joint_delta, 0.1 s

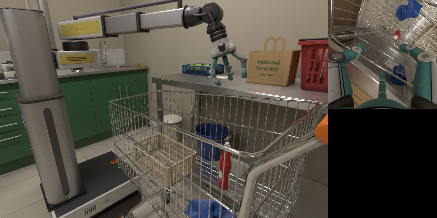R joints 70 184 184 0 -70 -162, 351 -840 999, 11 -32 -94, -2 95 -32, 88, tips 0 -52 146, 45 26 146, -45 26 146. Torso joints 751. Camera -302 -1211 1112, 61 73 -31, 76 -65 -3

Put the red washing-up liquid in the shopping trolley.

R500500500500499500501t500500500i500500500m500500500 T528
